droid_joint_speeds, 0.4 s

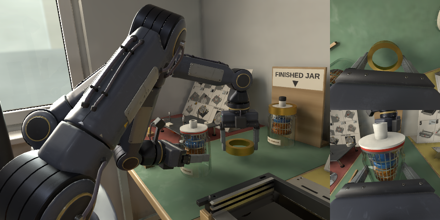R joints -34 59 13 128 -137 85 -25, 451 36 65, 96 8 -27, 9 -100 0, 95. L joints -25 65 -14 50 -7 73 77, 619 25 46, 0 0 -100, 83 -56 0, 91. Torso joints 455. Camera 104 -551 368, 40 89 -23, 90 -42 -9

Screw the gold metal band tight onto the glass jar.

[0.00, 0.00, 0.00, 0.00, 0.00, 0.00, 0.00, 0.22, -0.23, -0.40, -0.15, 0.24, 0.09, 0.19, 0.62, 0.27, 0.000]
